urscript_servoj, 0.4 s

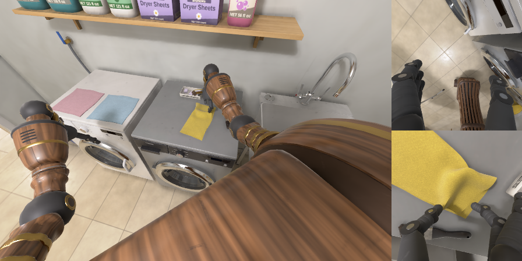R joints 45 21 55 15 -98 2, 670 -451 54, 5 -2 -100, 97 -25 5, 56, tips 0 -37 145, 23 103 129, 0 36 146, -23 103 129. L joints 49 0 57 0 -106 90, 699 236 90, 0 0 -100, 0 -100 0, 126, tips 0 76 145, 23 -74 147, 0 -74 147, -23 -74 147. Torso joints 807. Camera 116 -39 675, 54 -32 -78, -51 -86 0
servoj([0.7769, 0.3698, 0.9517, 0.2590, -1.7035, 0.0359]) # right
rq_move(142) # right
set_thumb([0.000, -0.037, 0.145]) # right
set_index([0.023, 0.103, 0.129]) # right
set_middle([0.000, 0.036, 0.146]) # right
set_ring([-0.023, 0.103, 0.129]) # right
servoj([0.8587, -0.0005, 0.9916, -0.0007, -1.8507, 1.5711]) # left
rq_move(0) # left
set_thumb([0.000, 0.076, 0.145]) # left
set_index([0.023, -0.074, 0.147]) # left
set_middle([0.000, -0.074, 0.147]) # left
set_ring([-0.023, -0.074, 0.147]) # left
set_torso([0.807])

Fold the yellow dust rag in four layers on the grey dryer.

servoj([0.7417, 0.3823, 1.0060, 0.3058, -1.7222, 0.3431]) # right
rq_move(127) # right
set_thumb([0.000, -0.042, 0.145]) # right
set_index([0.023, 0.104, 0.128]) # right
set_middle([0.000, 0.040, 0.146]) # right
